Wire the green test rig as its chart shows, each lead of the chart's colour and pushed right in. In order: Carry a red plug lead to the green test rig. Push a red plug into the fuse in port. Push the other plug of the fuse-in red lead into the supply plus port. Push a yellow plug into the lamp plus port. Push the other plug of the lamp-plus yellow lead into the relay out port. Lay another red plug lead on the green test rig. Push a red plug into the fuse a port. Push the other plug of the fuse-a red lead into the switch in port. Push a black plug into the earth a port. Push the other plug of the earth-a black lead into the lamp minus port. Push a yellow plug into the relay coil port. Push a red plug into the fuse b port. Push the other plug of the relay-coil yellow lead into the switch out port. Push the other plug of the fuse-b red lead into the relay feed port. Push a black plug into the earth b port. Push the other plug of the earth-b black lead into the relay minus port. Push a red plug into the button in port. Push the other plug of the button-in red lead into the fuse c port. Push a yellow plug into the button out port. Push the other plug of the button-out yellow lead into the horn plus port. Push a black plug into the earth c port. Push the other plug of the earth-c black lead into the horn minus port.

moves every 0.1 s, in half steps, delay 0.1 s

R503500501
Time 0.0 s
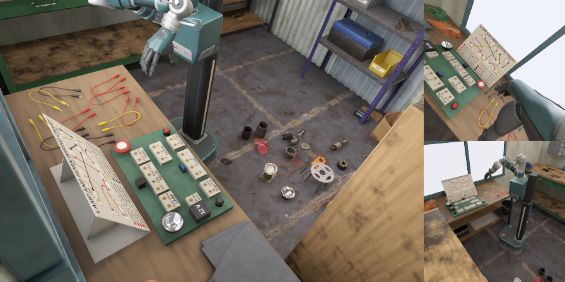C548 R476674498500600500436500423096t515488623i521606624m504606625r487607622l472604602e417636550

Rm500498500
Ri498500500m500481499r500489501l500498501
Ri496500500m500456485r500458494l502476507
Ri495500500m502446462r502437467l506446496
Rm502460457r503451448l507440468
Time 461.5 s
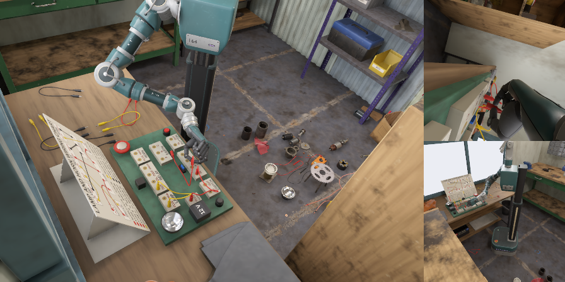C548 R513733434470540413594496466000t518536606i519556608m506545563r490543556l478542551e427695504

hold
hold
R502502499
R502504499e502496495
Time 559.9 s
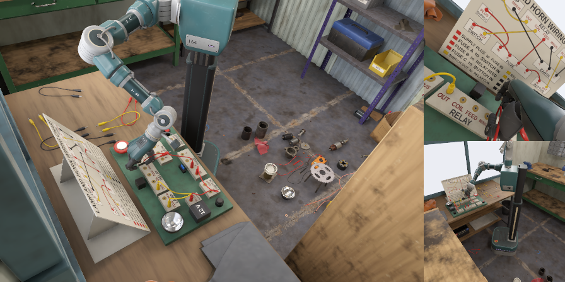C548 R466736427500600500418500442018t517524606i517570608m506544574r490540566l479539560e426647480

R501470502
R501472502
R503482501
hold
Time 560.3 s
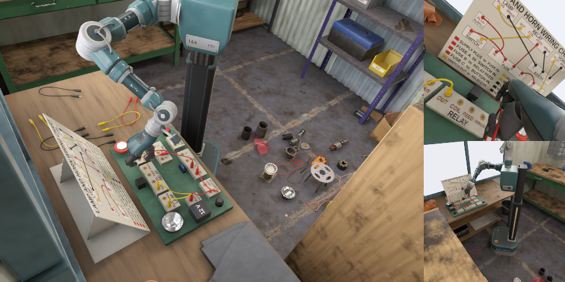C548 R466730428499600500418499442018t517524606i517570608m506544574r490540566l479539560e424644481

hold
hold
hold
hold
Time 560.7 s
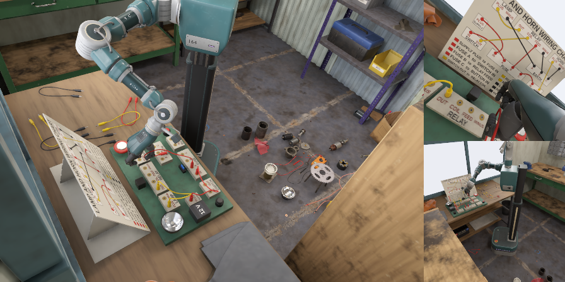C548 R466729428499600500418499442018t517524606i517570608m506544574r490540566l479539560e424643481

R499498498t499495500i499505500
R497498497t498489504i498511503e500496500
R494498496t498485511i498515511
R494500496t499486515i499516516
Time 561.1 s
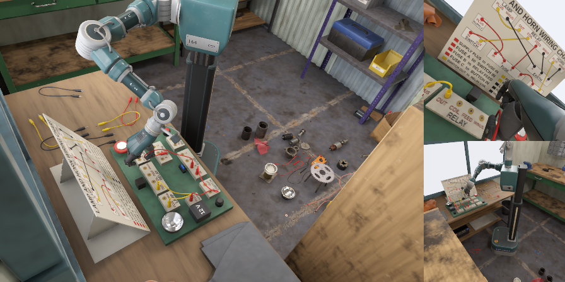C548 R466729427500600500418500442025t516519608i516575609m506544574r490540566l479539560e424643481

R492500496t500488513i500510512
R494498496t501494507i500505505
R497494497i500501501
R500492500t501499500
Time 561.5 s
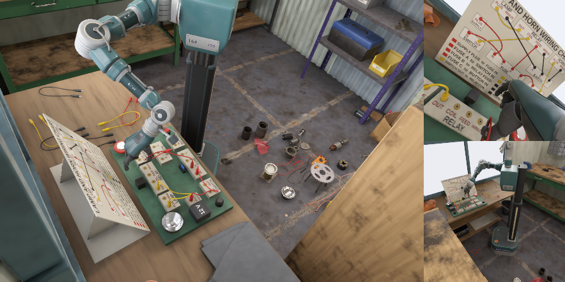C548 R464729426499600500418499442050t515502624i515592625m506544574r490540566l479539560e423643481

R501490502
R500490500t499499500
Rt499500500
hold
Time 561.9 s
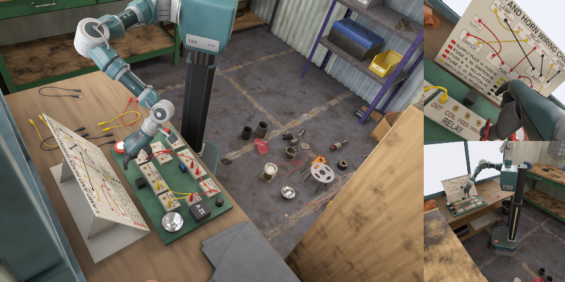C548 R463728426500600500418500442052t516501624i515592625m506544574r490540566l479539560e423642482

hold
hold
R503490501
R504482501
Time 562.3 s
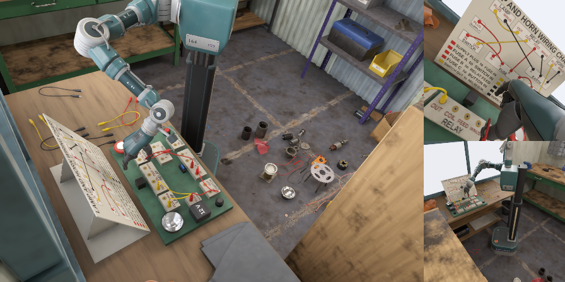C548 R463727425499600500418499442051t515502624i515592625m506544574r490540566l479539560e423642482

R503480501
R501482504
R501482504
R503482503
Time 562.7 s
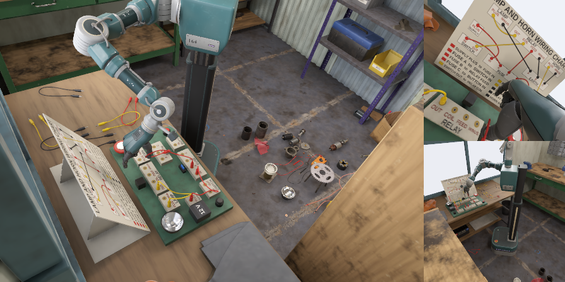C548 R463724425499600500418499442051t515502624i515592625m506544574r490540566l479539560e422640482

R503484503e502486499
R503484501
R503488501
R501494502
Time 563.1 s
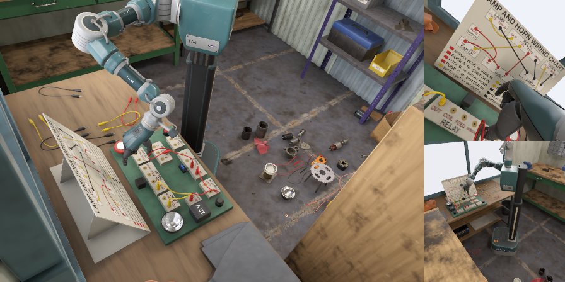C548 R464721426499600500418499442051t515502624i515592625m506544574r490540566l479539560e422637482

hold
hold
hold
hold
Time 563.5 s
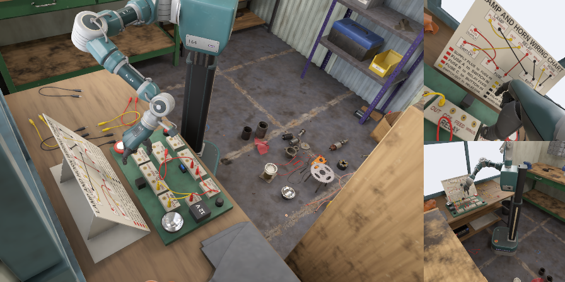C548 R463720426499600500418499442051t515502624i515592625m506544574r490540566l479539560e422637483

R504496507499494498500t500504498i500493493
R508490512499488498500t500508492i501487485
R511482520497478497500t500513483i501488484
R517476524496470495500t501510485i502491490
R519472530496464495500t501510490i502490496
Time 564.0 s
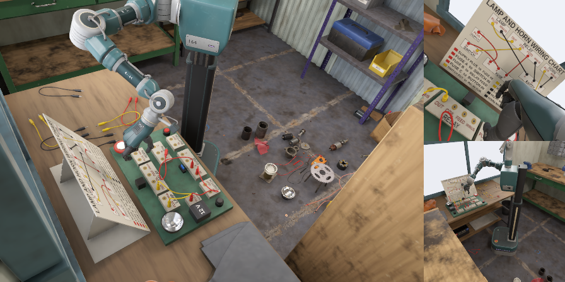C548 R465718428501600499423500436035t516511616i516579611m506544574r490540566l479539560e419636484

R519472531496462495500t501510497i501490499e465478533
R518474534496460495500t501511499i500495500
R516476535497460492500t501509500i500495500
R515476533497460492500i501496500
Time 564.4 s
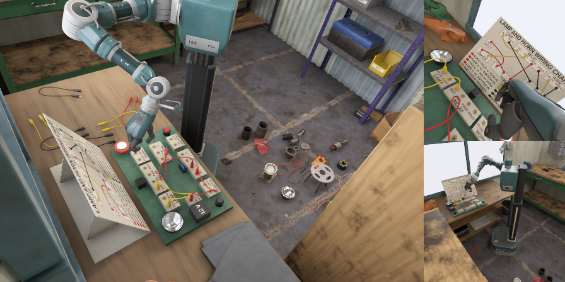C548 R468713434505600497443501418017t517524607i517568608m506544574r490540566l479539560e412632491

R517480530496460493500t499495499i500496499l500500499e464490542
R516486528496460493500t499495500i500498500l501500500
R515492526497460492500t500501500
R515496526499460492500t501503500
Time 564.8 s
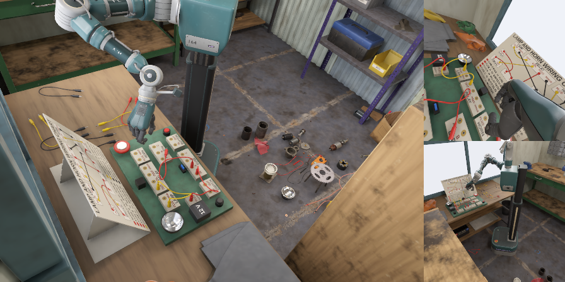C548 R471709440511599497469500405014t517525606i518564607m506544574r490540566l479539559e405630500

R515498526499460492500t501505500e474496536
R513500525501462491500t500502499i500497499r500500499l500500499
R513502525503462490500t500501500i500499500r500501500l499500500
R513506527505460490500t500501499i500498499
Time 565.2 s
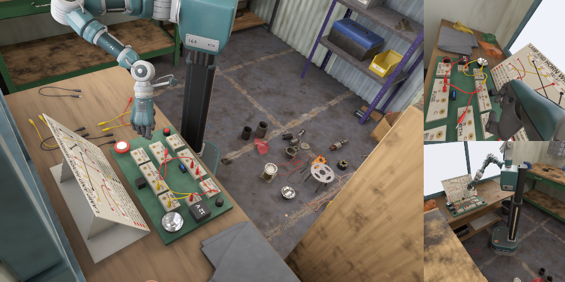C548 R474709445517599501497501400009t518529606i518563608m506544574r490540566l479539560e399629507

R512504528505460490500t500501500i500501500r500500501e484500529
R514504529506462492500l501500500e487506523
R516504528506462492500t500500501e489510518
R516504528505460490500e489514517
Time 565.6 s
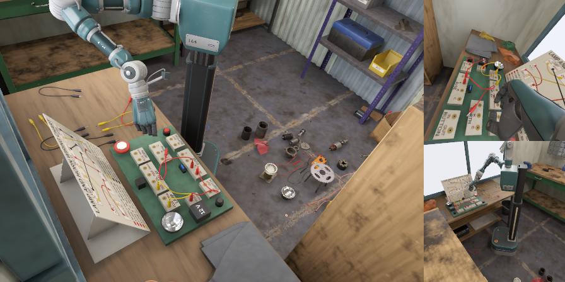C548 R477710452522597511528505404008t517531606i518563607m506544574r490540567l479539560e396630513

R512504528503460490500e489520517
R509504527503460490500
R510504524503460490500
R511504520505460490500
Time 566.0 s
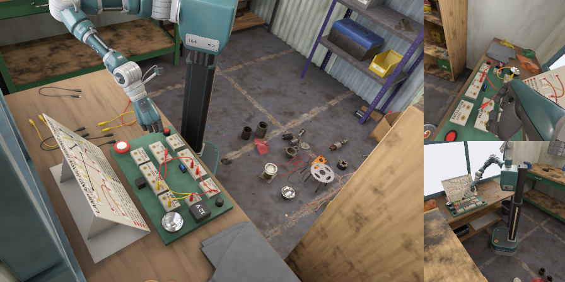C548 R479711457524595519551504414008t517531607i518563607m506544574r490540567l479539560e394632515

R511508520506460492500
R510508516505460490500
R508508512503460490500
R507510508503460490500
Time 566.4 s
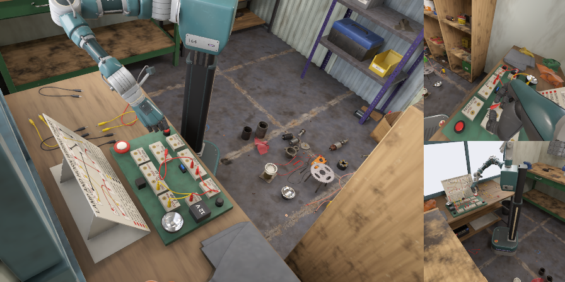C548 R480712460524593529573503431008t517531607i518563607m506544574r490540567l479539560e395638514

R506514506506460492500
R510524499508460493500
R514536491509460495500
R521552482509460497500
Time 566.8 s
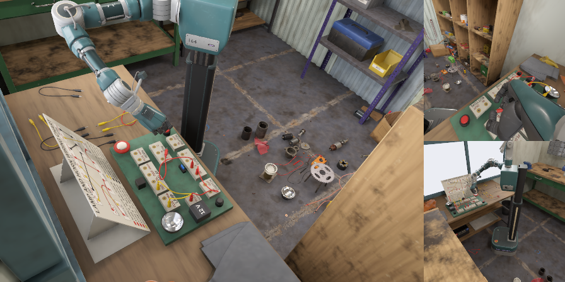C548 R481715461520590539589500455008t517531607i518563607m506544574r490540567l479539560e398646508

R526566478510462499500
R531570474510464499500e572550427
R530568475508466497500
R523552482506474498500
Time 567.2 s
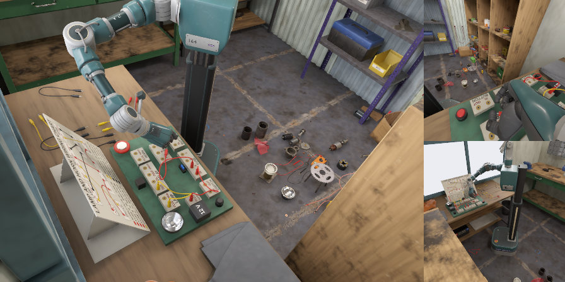C548 R485727457510586550598500480008t517531607i518563607m506544574r490540567l479539560e410656494

R513536489502484499500
R507518496500492500500
hold
R503500501
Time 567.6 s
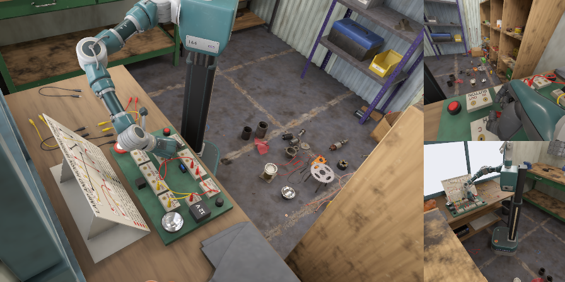C548 R488736454504585553600499494008t517531607i518563607m506544574r490540567l479539560e419662487

hold
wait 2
R501500497
R501500496501500502500
R499502492
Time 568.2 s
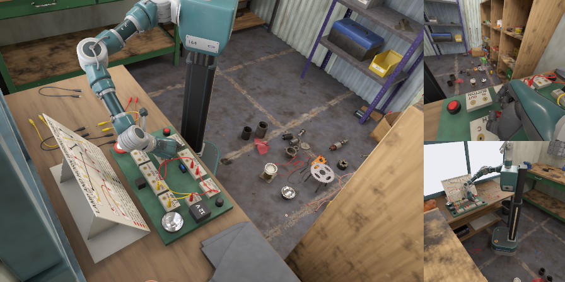C548 R488736454504585553600499494008t517531607i518563607m506544574r490540567l479539560e420663487

R498504488501498502500
R499508485
R499510485498498501500
R499508490e516500490
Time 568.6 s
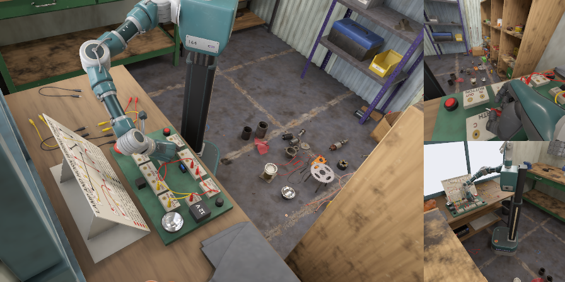C548 R487737451503585553600500495008t517531607i518563607m506544574r490540567l479539560e422663486

R500504494
R501502496
hold
hold
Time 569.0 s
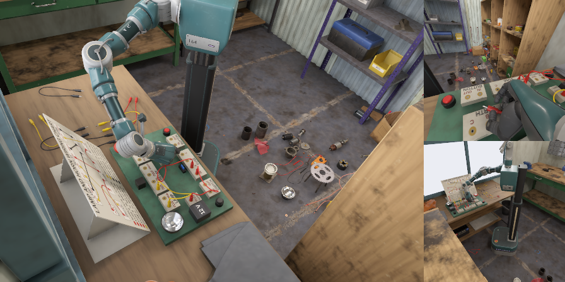C548 R487738449502585553600500496008t517531607i518563607m506544574r490540567l479539560e424663485

hold
hold
hold
hold
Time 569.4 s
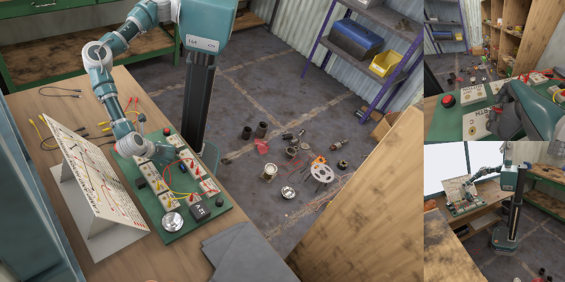C548 R487738449502585553600500496008t517531607i518563607m506544574r490540567l479539560e424663484

R502500499501508502500
R501502496500514500500
R500502494500518500500
R499504492500518500500
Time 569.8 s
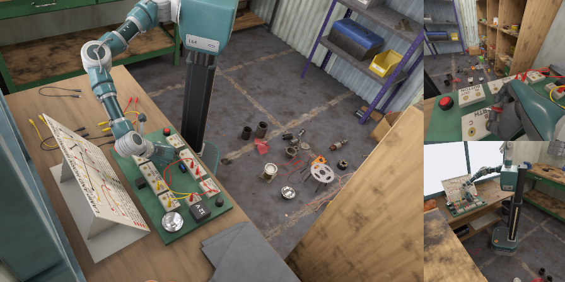C548 R487739448505585553599500489008t517531607i518563607m506544574r490540567l479539560e423664485

R500504494500520500500
R502506495500518500500
R501502497500512500500
R502500499
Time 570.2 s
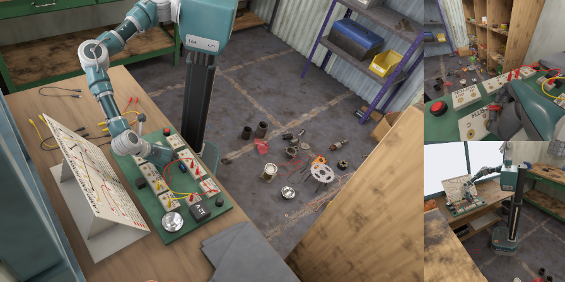C548 R487740447512585552597500476008t517531607i518563607m506544574r490540567l479539560e420665488

hold
hold
R504500499500498500500
R505500496500496500500
R506502494500494500500
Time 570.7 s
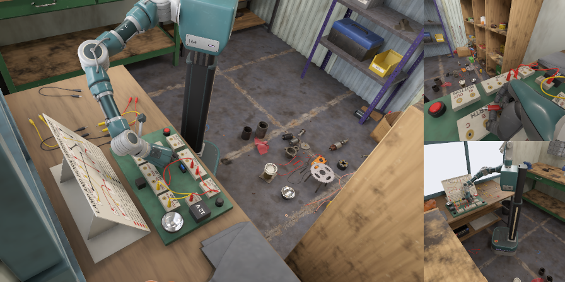C548 R487740446512585552597500477008t517531607i518563607m506544574r490540567l479539560e420665488

R504502494498492501500
R503504497498492501500
R504506499
R503508501
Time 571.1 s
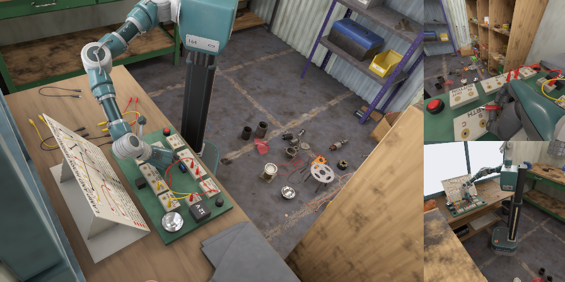C548 R487741445510585552598500481008t517531607i518563607m506544574r490540567l479539560e423665486

hold
R503502501
R503502501
R501502502
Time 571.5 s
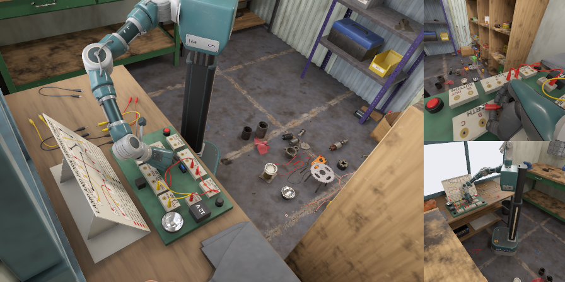C548 R488742445510585552598500481008t518530607i518563607m506544574r490540567l479539560e424666486

R501504502
hold
R503498501t499499500
hold
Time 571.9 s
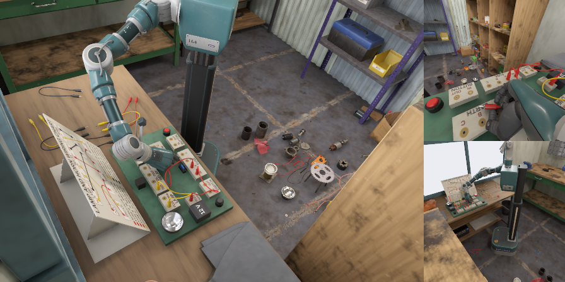C548 R487742445510585552598500482008t518531606i518563607m506544574r490540567l479539560e424666486

hold
hold
hold
hold
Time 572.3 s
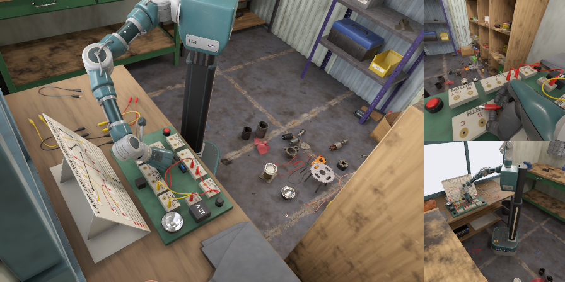C548 R487742445510585552598500481008t517530606i518563607m506544574r490540567l479539560e424666486

Rt500503500i500498500
Rt500505500i500496500
Ri500496500
Ri500495500
Rt500502500i501495500
Rt500499499i500499499r500500499
